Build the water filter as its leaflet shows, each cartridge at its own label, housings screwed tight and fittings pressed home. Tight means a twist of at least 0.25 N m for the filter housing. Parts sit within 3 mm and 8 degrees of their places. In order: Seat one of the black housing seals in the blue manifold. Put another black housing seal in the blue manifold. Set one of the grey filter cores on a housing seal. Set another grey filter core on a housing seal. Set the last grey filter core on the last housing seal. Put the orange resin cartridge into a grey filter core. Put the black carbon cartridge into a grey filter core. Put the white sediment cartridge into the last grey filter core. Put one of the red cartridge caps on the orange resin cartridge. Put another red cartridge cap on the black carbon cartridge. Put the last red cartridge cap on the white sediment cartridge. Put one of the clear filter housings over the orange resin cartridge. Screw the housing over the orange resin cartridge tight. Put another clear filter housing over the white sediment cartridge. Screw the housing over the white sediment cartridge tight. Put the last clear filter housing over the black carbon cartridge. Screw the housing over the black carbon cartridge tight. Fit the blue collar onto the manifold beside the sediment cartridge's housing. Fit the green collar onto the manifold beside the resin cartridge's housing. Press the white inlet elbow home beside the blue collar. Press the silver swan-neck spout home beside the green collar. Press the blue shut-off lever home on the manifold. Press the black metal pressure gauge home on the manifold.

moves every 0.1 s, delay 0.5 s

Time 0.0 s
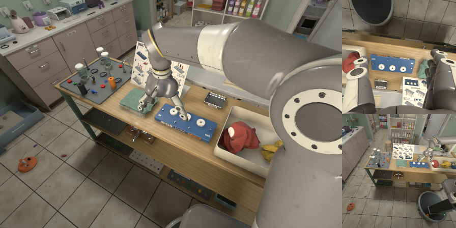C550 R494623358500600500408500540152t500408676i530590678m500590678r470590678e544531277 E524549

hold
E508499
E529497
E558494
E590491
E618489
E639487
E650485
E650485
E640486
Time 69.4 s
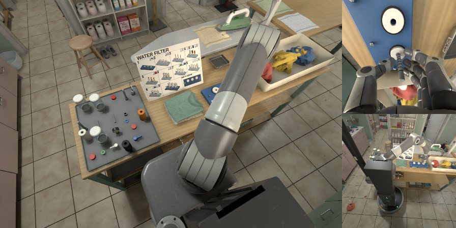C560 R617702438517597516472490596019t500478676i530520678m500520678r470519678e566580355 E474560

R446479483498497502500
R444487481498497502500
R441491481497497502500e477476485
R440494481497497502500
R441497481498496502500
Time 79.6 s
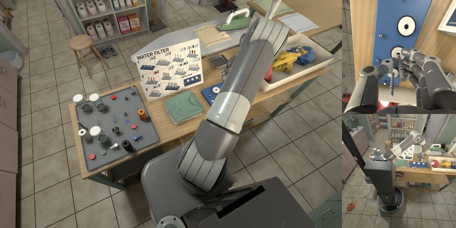C560 R598699429497600504439495579008t500485675i530514677m500516678r470514677e567574352 E474560

R500505500t500505499i500499500r500499500
Rt500505498m500493498
hold
Rt500504499
Rt500503499m500495498
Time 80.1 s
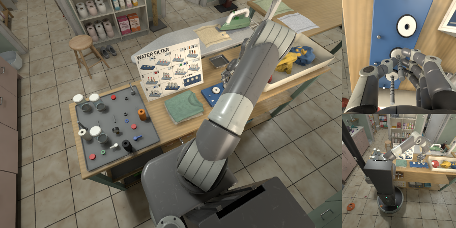C560 R598704428494600508439490579008t500484675i530514677m500516678r470514677e571576350 E474560

Rt500501500m500498499
Rt500499500i500501500m500501500r500501500
Rt500498500i500503500m500502500r500503500
Rt500496500i500504500m500503500r500504500
Rt500496500m500503500
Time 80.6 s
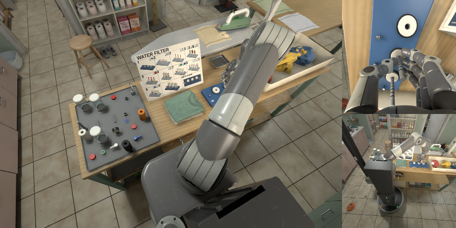C560 R598704428494600508439490579007t500485675i530513677m500516678r470513677e571576350 E474560

Rt500495500
Ri500502501m500501500r500502501
Ri500502501r500502501
Ri500502501r500502501
Rt500499500
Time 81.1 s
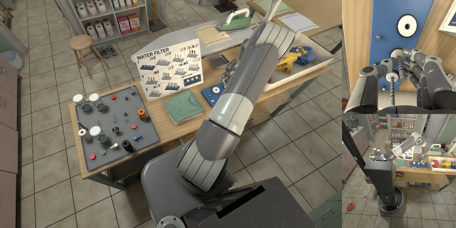C560 R598704428494600508439490579013t500483676i530516677m500519678r470516677e571576350 E474560

Ri500501500r500501500
Rr500501500
Ri500501500
hold
R499496500
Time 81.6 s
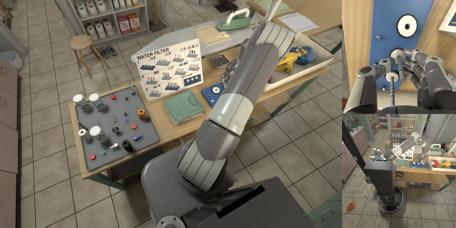C560 R598704428494600508439490579019t500478676i530519678m500520678r470519678e571576350 E474560

R498490500
R491484497500499500500t500498500i500502500m500502500r500502500
R476481491500498500500
R460481487500496499500r500502500
R448486482499495499500
R442490480499494500500
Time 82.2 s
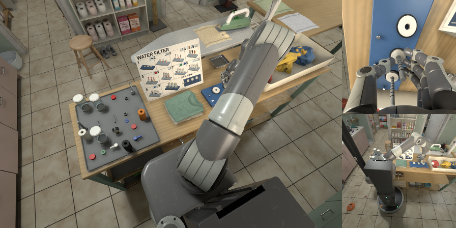C560 R598704428494600508439490579019t500478676i530520678m500520678r470520678e571576350 E474560

R440493479499494500500
R440496479498494500500
R439497479498494500500
R439498479499494499500
R439499479499494499500
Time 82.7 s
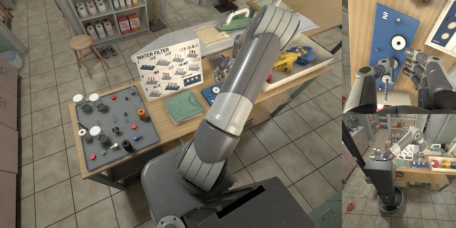C560 R582695423494600508435490575023t500476676i530522678m500522678r470522678e563562346 E474560

R439499479499494500500
R440498480499494500500
R440498479499494500500
R439499479499494500500
R439499479499494500500
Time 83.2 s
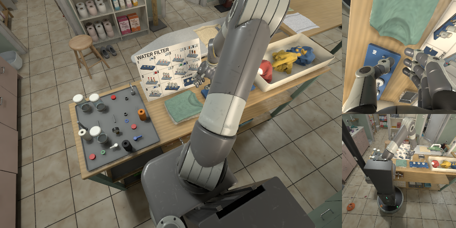C560 R551693412494600506427492568023t500476676i530522678m500522678r470522678e547550342 E474560

R440499479499493500500
R440498480499493499500
R440498479499494499500
R439499479499494500500e472500496
R440499479499494500500e473501496
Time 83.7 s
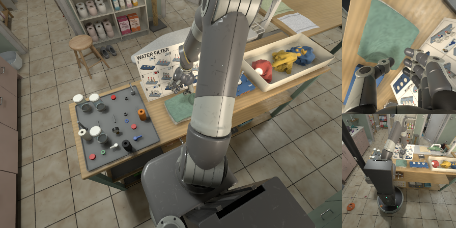C560 R514692400495600504419494559023t500476676i530522678m500522678r470522678e529544339 E474560

R440499480500494500500e470502495
R439499479500494500500
R439499478499494499500
R440498479500494499500
R440498480500494500500
